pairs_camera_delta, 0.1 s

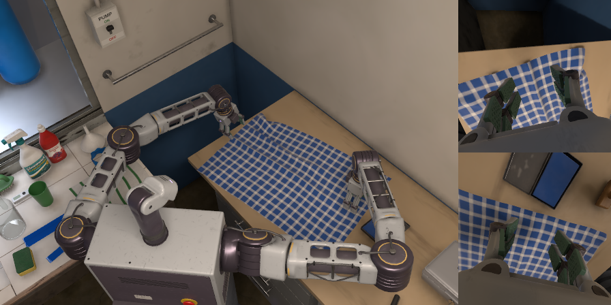R 458 172 1671, 9 62 78, -65 63 -43, 69. L 18 -105 1930, 25 43 87, 61 -77 21, 68. Camera 1552, -8 -62 -78

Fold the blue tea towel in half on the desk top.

R: position x=+8 y=+24 z=+29 rotation rx=-0.1 ry=-0.1 rz=+0.0 | L: position x=+8 y=+13 z=+29 rotation rx=+0.0 ry=-0.1 rz=+0.0
